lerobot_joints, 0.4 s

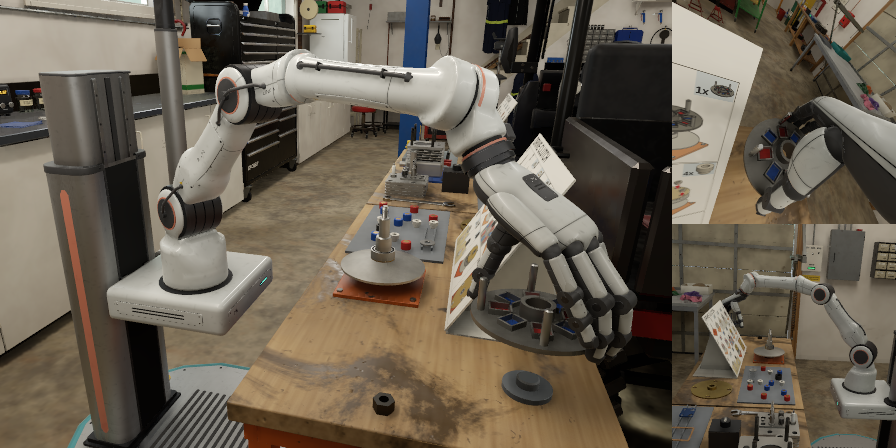R joints 28 35 57 -18 59 -12, 760 -352 109, 0 0 -100, 86 -51 0, 136, tips 21 -19 174, 30 155 174, 6 155 176, -18 149 172, -40 146 147. Torso joints 317. Base. Camera 647 -954 419, -23 91 -33, 97 25 1
{"j1.pos": 27.9, "j2.pos": 35.2, "j3.pos": 57.1, "j4.pos": -17.8, "j5.pos": 59.4, "j6.pos": -12.5, "grip.pos": 100, "thumb_x.pos": 21.3, "thumb_y.pos": -19.1, "thumb_z.pos": 173.5, "index_x.pos": 30.3, "index_y.pos": 154.8, "index_z.pos": 174.2, "middle_x.pos": 5.5, "middle_y.pos": 155.2, "middle_z.pos": 175.8, "ring_x.pos": -17.7, "ring_y.pos": 149.3, "ring_z.pos": 172.3, "little_x.pos": -39.6, "little_y.pos": 145.8, "little_z.pos": 146.5, "t1.pos": 317.3, "forward.pos": 0.0, "left.pos": 0.0, "turn_left.pos": 0.0}

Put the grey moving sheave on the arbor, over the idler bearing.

{"j1.pos": 29.5, "j2.pos": 27.5, "j3.pos": 62.4, "j4.pos": -17.8, "j5.pos": 62.1, "j6.pos": -15.4, "grip.pos": 100, "thumb_x.pos": 16.5, "thumb_y.pos": 5.0, "thumb_z.pos": 176.6, "index_x.pos": 28.4, "index_y.pos": 129.3, "index_z.pos": 180.9, "middle_x.pos": 6.5, "middle_y.pos": 140.5, "middle_z.pos": 177.7, "ring_x.pos": -16.7, "ring_y.pos": 141.5, "ring_z.pos": 174.1, "little_x.pos": -39.6, "little_y.pos": 146.3, "little_z.pos": 146.2, "t1.pos": 317.5, "forward.pos": 0.1, "left.pos": 0.1, "turn_left.pos": 0.0}
